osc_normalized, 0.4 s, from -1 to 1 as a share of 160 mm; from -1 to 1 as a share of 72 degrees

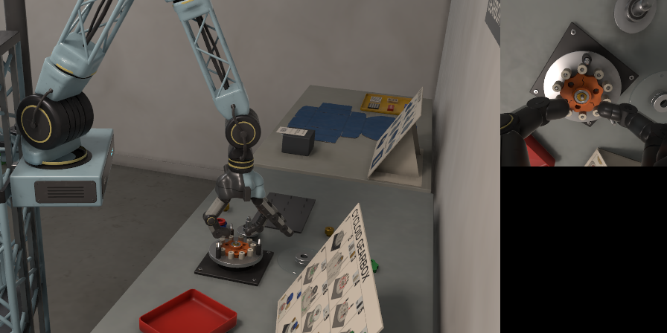R 498 -149 83, 0 0 -100, 98 18 0, 35, tips 0 -30 158, 30 124 157, 0 28 160, -30 122 159. Camera 333 -1448 792, 13 92 -37, 99 -12 5

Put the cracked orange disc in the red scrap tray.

[-0.006, -0.001, -0.115, 0.004, 0.000, 0.002, 0.54, 0.000, 0.000, 0.000, 0.000, 0.000, 0.000, 0.000, 0.000, 0.000, 0.000, 0.000, 0.000]
